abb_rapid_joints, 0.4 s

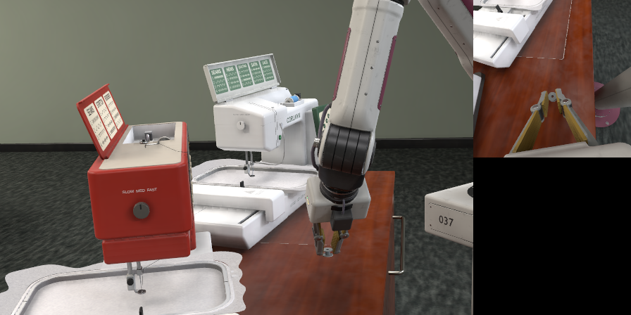R joints -1 38 124 -46 49 -23, 360 -142 59, -27 -55 -79, -90 43 0, 19. Camera 998 704 467, -46 -86 -21, -87 49 -7
MoveAbsJ [-1.5,37.7,123.7,-46.5,48.8,-22.5], vmax, fine, tool0;
g_MoveTo 18.6;

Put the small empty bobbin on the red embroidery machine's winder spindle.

MoveAbsJ [1.4,25.4,121.0,-47.0,49.2,-45.5], vmax, fine, tool0;
g_MoveTo 10.1;
